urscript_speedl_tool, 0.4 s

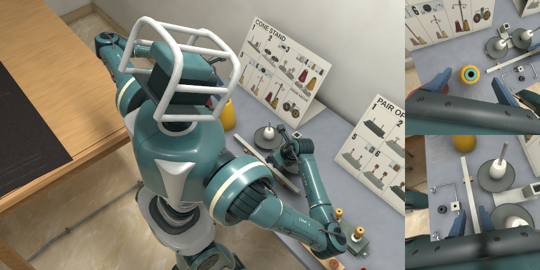R 183 1187 837, -34 84 43, 79 0 61, 30. L 8 1079 1076, 48 88 2, 7 -1 -100, 92. Base. Camera 1271, -5 78 63, 100 6 0

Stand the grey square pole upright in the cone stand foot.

speedl(in_tool([-0.068, 0.002, 0.105, 0.00, 0.00, 0.00]), a=5) # right
rq_move(185) # right
speedl(in_tool([0.000, 0.000, 0.000, 0.00, 0.00, 0.00]), a=5) # left
rq_move(41) # left
set_base([0.000, 0.000, 0.000])
